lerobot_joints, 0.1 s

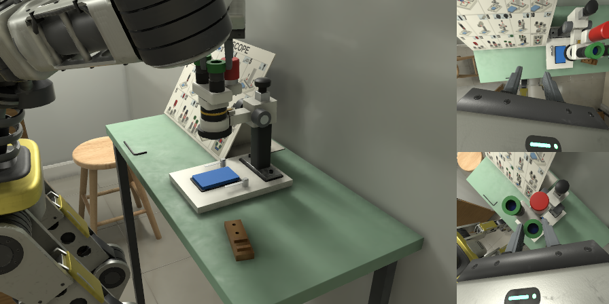R joints 114 64 -95 131 106 -66 5, 365 -132 290, 24 44 -87, 89 -46 1, 36. L joints 119 36 -82 134 -76 91 -93, 307 80 323, 34 -7 -94, -21 -98 0, 42. Torso joints 402. Base. Camera 78 -847 484, 36 82 -44, 92 -40 -1
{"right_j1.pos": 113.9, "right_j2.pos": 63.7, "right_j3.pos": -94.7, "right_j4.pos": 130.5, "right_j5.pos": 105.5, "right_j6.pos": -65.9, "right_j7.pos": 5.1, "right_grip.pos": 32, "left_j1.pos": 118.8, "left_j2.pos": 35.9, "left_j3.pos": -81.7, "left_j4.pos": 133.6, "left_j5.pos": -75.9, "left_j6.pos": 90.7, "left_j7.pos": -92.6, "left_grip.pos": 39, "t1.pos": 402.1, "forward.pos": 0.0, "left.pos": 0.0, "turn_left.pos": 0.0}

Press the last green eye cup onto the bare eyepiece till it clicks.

{"right_j1.pos": 114.0, "right_j2.pos": 63.4, "right_j3.pos": -94.4, "right_j4.pos": 130.3, "right_j5.pos": 105.9, "right_j6.pos": -66.5, "right_j7.pos": 5.2, "right_grip.pos": 0, "left_j1.pos": 118.9, "left_j2.pos": 35.9, "left_j3.pos": -81.7, "left_j4.pos": 133.6, "left_j5.pos": -75.9, "left_j6.pos": 90.7, "left_j7.pos": -92.5, "left_grip.pos": 39, "t1.pos": 402.2, "forward.pos": -0.2, "left.pos": -0.1, "turn_left.pos": 0.0}
